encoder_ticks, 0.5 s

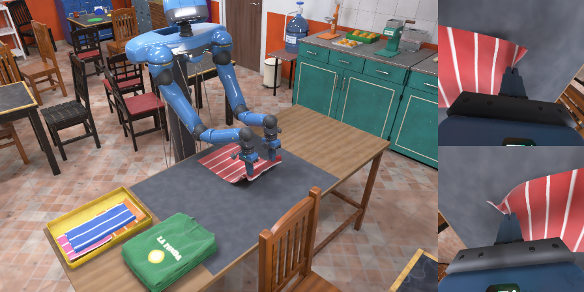R joints -12 36 78 -2 -106 -79, 649 -106 897, 14 0 -99, -99 1 -14, 2. L joints -15 37 76 -2 -106 -76, 647 71 898, 14 0 -99, 99 0 14, 2. Torso joints 630. Base. Camera 1590 -1090 1981, -64 53 -56, 66 75 -3
1916,2459,2937,2028,838,1153,2,1875,2470,2918,2022,846,1187,2,630,0,0,2048

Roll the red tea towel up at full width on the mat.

1916,2454,2933,2028,846,1153,1,1875,2467,2913,2022,854,1187,0,678,0,0,2048
